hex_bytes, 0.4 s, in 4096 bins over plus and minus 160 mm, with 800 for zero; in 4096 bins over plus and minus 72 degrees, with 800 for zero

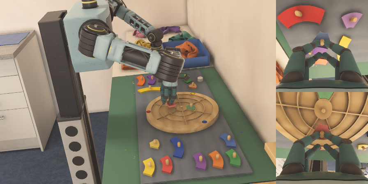R 63 719 1317, -16 99 -2, 15 0 -99, 8, tips 19 -12 131, 19 12 131, -19 12 131, -19 -12 131. L 41 738 1680, 0 100 0, -10 0 -100, 8, tips 19 13 131, 19 -12 131, -19 -7 130, -19 8 129. Base. Camera 812, -5 45 89, 99 10 0

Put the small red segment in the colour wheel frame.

801805807800800800FFF800800800800800800800800800800800800800800800800800800FFF8007F37FD8008137FC80080E7FB8007E8801800800800
